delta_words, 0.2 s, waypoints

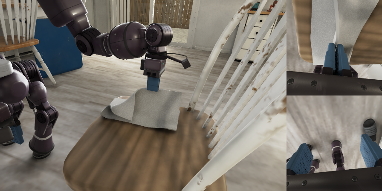R -306 303 283, 0 100 0, -35 0 -94, 94. L 48 271 579, -4 100 -9, -30 -9 -95, 3. Camera 836, 2 47 88, 100 -5 0

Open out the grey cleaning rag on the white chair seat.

R right 0 L right 6 down 34 away 19 tipaway 1 tipright 1 close 3
